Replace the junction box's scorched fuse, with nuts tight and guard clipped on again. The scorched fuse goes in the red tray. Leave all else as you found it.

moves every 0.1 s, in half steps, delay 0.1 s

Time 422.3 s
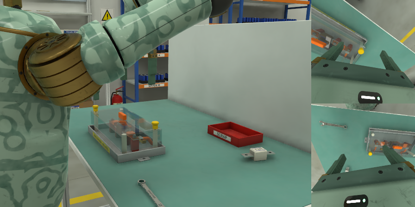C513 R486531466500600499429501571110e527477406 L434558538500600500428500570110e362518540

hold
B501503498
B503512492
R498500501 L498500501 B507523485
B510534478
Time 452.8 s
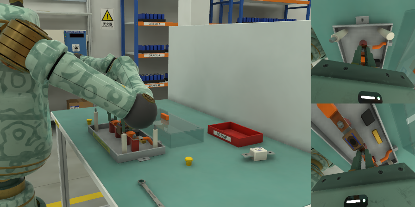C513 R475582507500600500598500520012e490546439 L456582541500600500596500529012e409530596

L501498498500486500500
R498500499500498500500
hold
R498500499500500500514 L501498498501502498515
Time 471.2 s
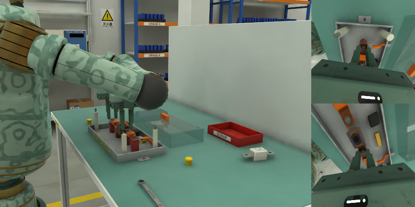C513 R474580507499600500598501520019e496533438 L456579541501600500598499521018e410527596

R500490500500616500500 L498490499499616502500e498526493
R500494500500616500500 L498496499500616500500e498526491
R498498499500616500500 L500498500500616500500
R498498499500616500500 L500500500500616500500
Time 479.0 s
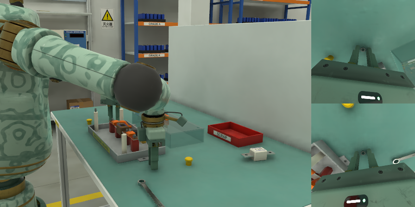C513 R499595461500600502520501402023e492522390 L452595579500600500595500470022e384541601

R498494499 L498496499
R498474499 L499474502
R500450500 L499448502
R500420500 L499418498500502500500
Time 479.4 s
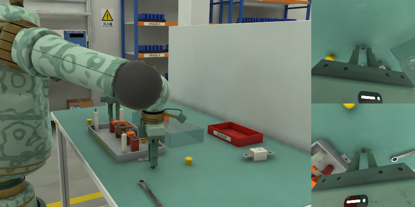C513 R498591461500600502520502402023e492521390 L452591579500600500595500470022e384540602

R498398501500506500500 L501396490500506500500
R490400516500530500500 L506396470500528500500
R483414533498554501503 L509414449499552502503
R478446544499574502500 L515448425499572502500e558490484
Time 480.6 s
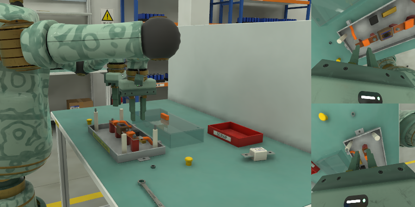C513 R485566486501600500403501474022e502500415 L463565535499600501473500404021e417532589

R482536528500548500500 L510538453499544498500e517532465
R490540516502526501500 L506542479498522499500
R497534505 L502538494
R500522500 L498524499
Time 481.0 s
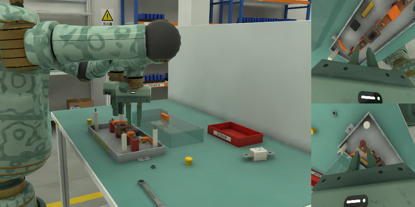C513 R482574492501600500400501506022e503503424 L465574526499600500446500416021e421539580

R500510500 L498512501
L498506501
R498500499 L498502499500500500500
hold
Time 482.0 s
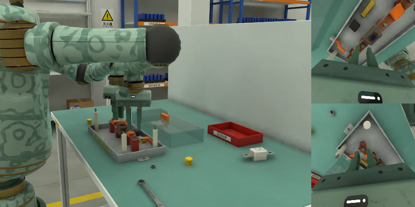C513 R482577492501600500400501505022e503505424 L465576527499600500446500416021e420541580

R501524498 L500524500
R501524498 L500522500501500498500
R501518498 L499516502
R500510500498500499479 L499512502500500500479
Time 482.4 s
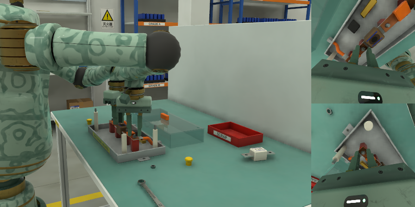C513 R482581491501600500400501505022e503507424 L465581527500600500446500416021e419545579

R498504499
hold
hold
R500502500500494500500 L499502502501494498500
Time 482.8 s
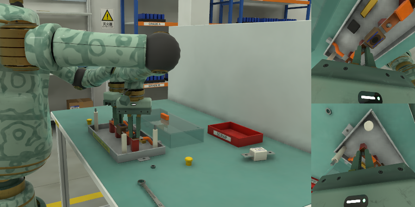C513 R482582491501600499400501505013e503508425 L465582527500600500446500416012e418546578

R500502500500456500500 L499502502500468500500
R500502500500414500500 L499502502500438500500
R500502500499396502500 L499500502500426500500e504484507
R500502500499394502500 L499500502502424501500
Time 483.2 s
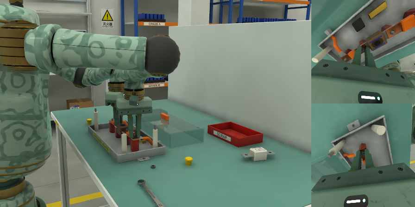C513 R482582491501600500407501462013e502510425 L465582527500600499475499403012e418544580

R500502500500394500500 L499500502502424501500
R500500500502394501500 L501500502500424500500
R501500498502394501500 L501500502500424500500e504486507
R499500498500394500500 L499502502500424500500
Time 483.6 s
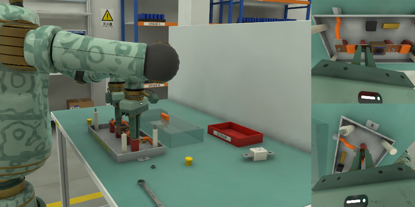C513 R482582491500600501463501407013e502514423 L464582527500600499532499405012e419540582

R499500498500394500500 L499500502500424500500
R498502499500394500500 L499500502500424500500
R499502498500394500500 L499500502500424500500
R499500498500394500500 L500502500500424500500e505486503
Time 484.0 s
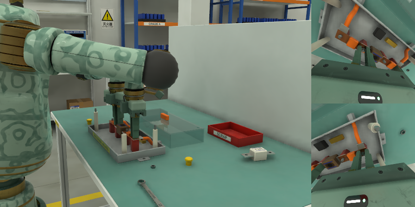C513 R483582492500600501552501415013e501519422 L464582526501600499583499444012e421535584

R499500498500394500500 L500502500500424500500
R499500498500394500500 L500502500499424502500
R499500498500396500500 L500502500499424502500e503486503
R501500498500396500500 L500502500500424500500
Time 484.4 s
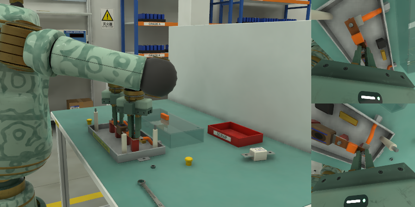C513 R483582492499600500595501469013e501522422 L464582526500600499600499492012e421532584

R501500498500394500500 L499502502500424500500
R501500498500400500500 L498502501500428500500
R501500498500440500500 L498502501502456501500
R501500498500480500500
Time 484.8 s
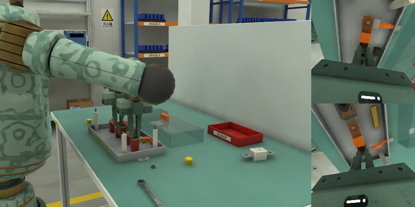C513 R482582492499600500590501544013e500526421 L464582526501600500589499545012e422528585

L498502499500498500500
hold
R501500498498502499514 L498502501500500500514
R501500498498502499505 L498502501499500502505
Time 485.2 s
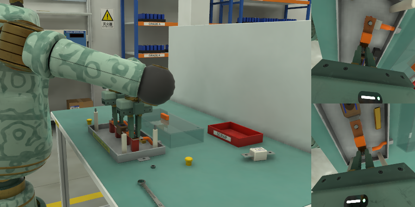C513 R482582492499600500589501545013e500526421 L464582526501600500589499546013e422528585

R501500498 L500500500
R499500498500500500500
R498498499500508500500 L499496498501508498500
R500486500500550500500 L498486499501550498500e499508498
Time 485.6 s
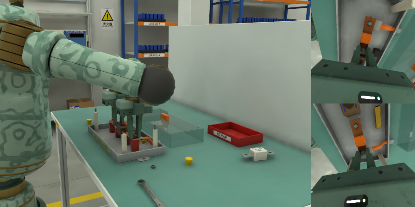C513 R483582491499600500590501544018e500526421 L464582526500600499589500545017e422528585

R498476499500594500509 L499478502502594501509e497514497
R498480499500612500500 L500482500502612501500
R500488500500616500500 L501490498500616500500
R500496500500618500500 L498496499500616500500
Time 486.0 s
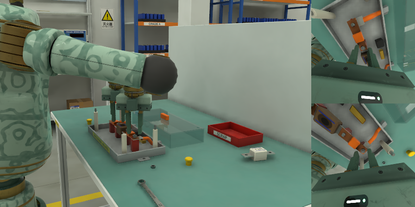C513 R483579491499600500597501476027e501520421 L464578526500600500597500477026e422530585

R498498499500616500500 L500498500500616500500e495532488
R498498499500616500500 L499500498500616500500
R498500499500616500500 L499500498501616498500
R500498500500616500500 L498498499501616498500e491532485
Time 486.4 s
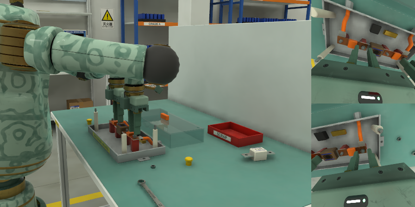C513 R483578491500600501541501409027e502515422 L464578527500600499543499410026e421536583

R500498500498616499500 L498498501502616501500
R500498500498616499500 L498500499502616501500
R500500500500616500500 L500502500501616498500
R500510500500616500500 L500512500500616500500e493518494
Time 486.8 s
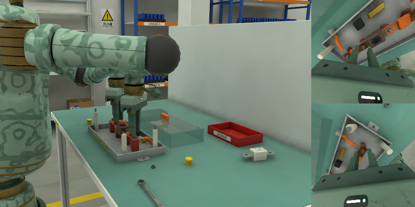C513 R483578491501600500455501411027e502509423 L465578527500600500456500410026e419542580

R498520499500608500500 L500520500500608500500e492518492
R500518500500566500500 L502518501500566500500
R500512500500522500474 L499512498500522500474
R498506499
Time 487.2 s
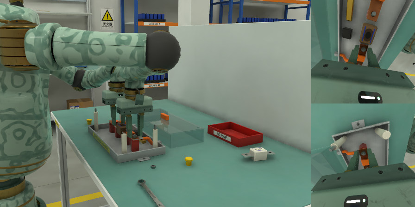C513 R483582491501600500411501455027e503507425 L465582527500600500411500454026e417547577

hold
L500500500
R498500499500492500500 L500500500500492500500
R498500499500450500500 L500500500500450500500
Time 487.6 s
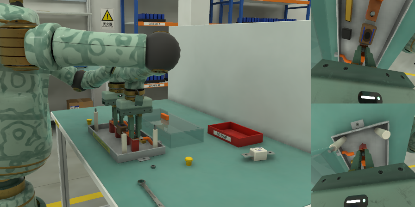C513 R482582491501600500411501455013e502508425 L465582527500600500412500453012e417548577

R498500499500406500500 L500500500500406500500
R498500499500386500500 L500500500500388500500e506476516
R498500499500382500500 L499500502500384500500
R498500499499382502500 L499500502500382500500
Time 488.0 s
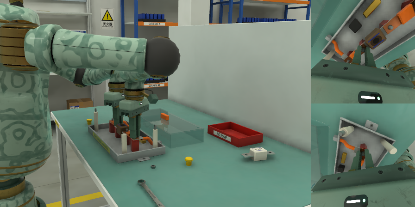C513 R483582491501600501472501404013e502512424 L465582527500600500473500404012e419542581

R498500499499382502500 L499500502500382500500e505474512
R499500498500382500500 L499500502500384500500
R499500498500384500500 L499500502500384500500
R499500498500384500500 L499500502500384500500e508476510
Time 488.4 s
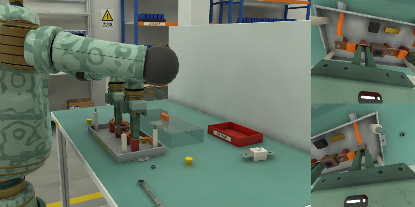C513 R483582492500600501548501412013e502515423 L464582527500600499550499413012e420537583

R499500496500382500500 L499500502500384500500
R499500496500382500500 L499500502500384500500
R499500496500382500500 L499500504500382500500e505476505
R499500496498382499500 L499500504499382502500
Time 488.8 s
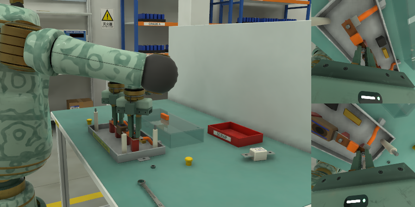C513 R483582492499600501598501482013e501520422 L464582526501600499599499484012e422531585

R501500496498390499500 L499500504499392502500
R501500496498432499500 L499500504502434501500
L499500502502478501500
hold
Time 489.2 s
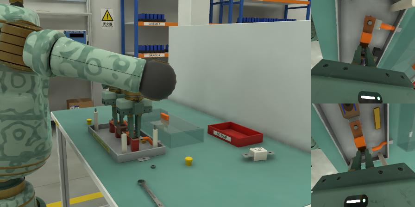C513 R482582492499600500590501544013e500523422 L464582526501600499589500546012e423526586

hold
R501500496498500499514 L499500502502500501514
R501500496498500499505 L499500502502500501505
hold
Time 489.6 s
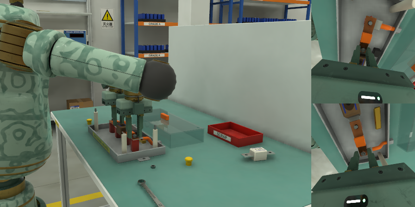C513 R482582492499600500590501544018e500523422 L464582526501600500588500547024e423526586

L498500501
R500492500500526500500 L498492499500528500500
R500480500500574500500 L498480499500574500500e496508499
R500478500500606500509 L498478499500606500509e497516497
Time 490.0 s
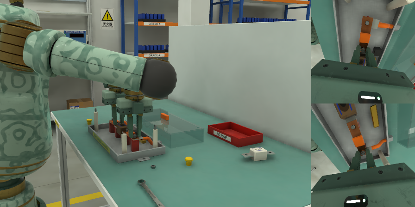C513 R483580492499600500598501519018e501521422 L464580526500600500598500521017e423527586

R500486500500614500500 L500486500500616500500e497520495
R500492500500616500500 L500494500500616500500e496524493
R500496500500616500500 L500496500501616498500
R498498499500616500500 L498498499501616498500
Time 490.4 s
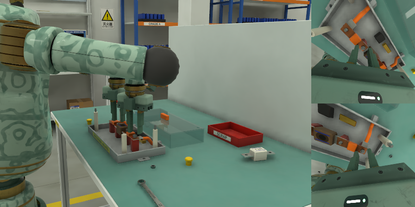C513 R483578492499600501583501445027e502516422 L464578527500600499584500446026e422530585

R496498499500616500500 L500500500502616499500e495532488
R498498499498616499500 L500500500502616501500
R498500499498616499500 L499500498500616500500
R498500499500616500500 L500500500500616500500e491534485
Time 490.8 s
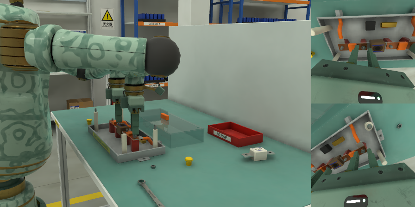C513 R483578491500600501509501400027e502510423 L464578527500600500511500401026e421537583

R500498500500616500500 L500498500501616498500
R501504498500616500500 L501504498501616498500
R498516499500616500500 L500514500502616501500e491528485
R498520499500590500500 L500518500502590501500e491526487
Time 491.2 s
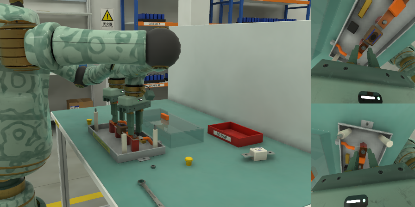C513 R483579491501600501428501431027e503506424 L465579527500600500429500430026e419544579

R500514500500542500500 L500516500500542500500
R500506500500510500474 L500510500500510500474
R498502499
L498500499
